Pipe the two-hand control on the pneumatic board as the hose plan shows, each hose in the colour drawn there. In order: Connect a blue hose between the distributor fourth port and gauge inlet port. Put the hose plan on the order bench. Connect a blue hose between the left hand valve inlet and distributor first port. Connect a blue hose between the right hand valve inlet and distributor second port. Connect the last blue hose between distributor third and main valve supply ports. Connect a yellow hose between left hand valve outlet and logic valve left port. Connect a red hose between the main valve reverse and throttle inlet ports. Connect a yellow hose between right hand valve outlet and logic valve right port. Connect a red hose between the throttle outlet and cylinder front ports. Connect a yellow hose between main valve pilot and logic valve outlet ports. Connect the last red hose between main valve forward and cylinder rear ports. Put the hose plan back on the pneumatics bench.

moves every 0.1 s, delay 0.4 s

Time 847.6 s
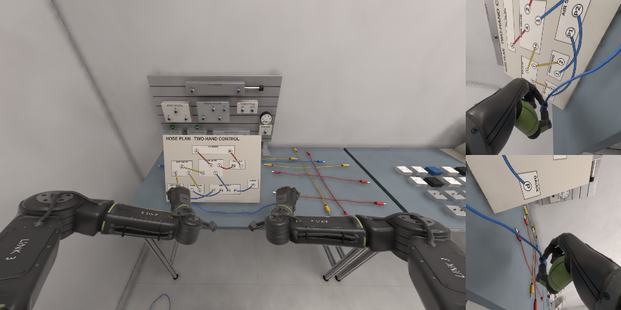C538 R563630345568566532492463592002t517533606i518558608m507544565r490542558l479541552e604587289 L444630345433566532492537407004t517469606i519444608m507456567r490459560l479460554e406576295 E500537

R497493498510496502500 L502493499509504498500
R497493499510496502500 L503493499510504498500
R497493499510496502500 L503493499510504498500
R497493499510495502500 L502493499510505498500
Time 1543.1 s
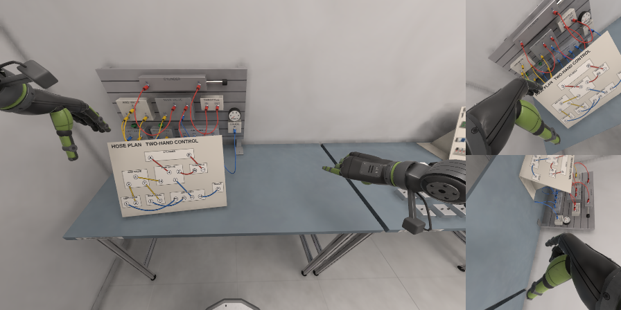C541 R595592336529572563409500542072t515487623i515605624m506543574r490540566l479539560e638558231 L414555330502600499502499400096t515513623i521394624m504394625r488393622l472396602e373540250 E500540

hold
hold
hold
hold
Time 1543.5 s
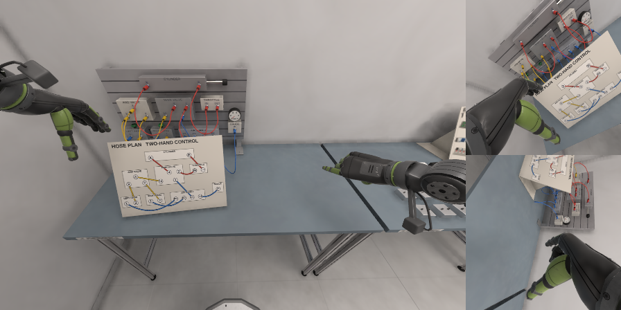C541 R595592336529572563409500542072t515487623i515605624m506543574r490540566l479539560e638558231 L414555330502600499502499400096t515512623i521394624m504394625r488393622l472396602e373540250 E500540

hold
hold
hold
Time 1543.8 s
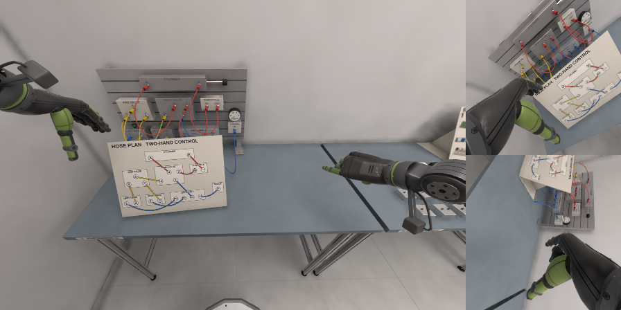C541 R595592336529572563409500542072t515487623i515605624m506543574r490540566l479539560e638558231 L414555330502600499502499400096t515512623i521394624m504394625r488393622l472396602e373540250 E500540

hold
hold
hold
hold
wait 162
done
